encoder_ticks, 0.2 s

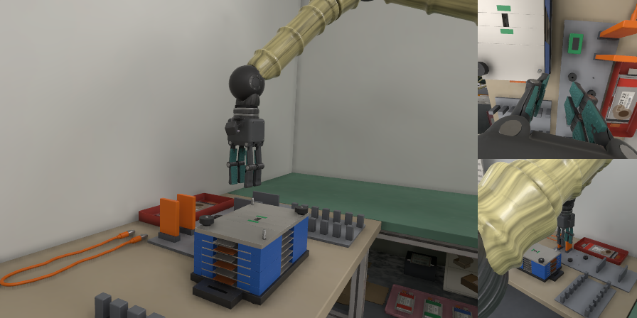R joints 118 21 32 94 -57 -48 -15, 793 -155 982, -1 0 -100, 87 -50 -1, 40. Torso joints 774. Base. Camera 596 612 1130, 27 -96 -13, -96 -27 3
3392,2291,2416,3116,1405,1506,1873,40,774,0,0,2048

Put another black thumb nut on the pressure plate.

3353,2301,2433,3066,1391,1495,1764,40,774,0,0,2048
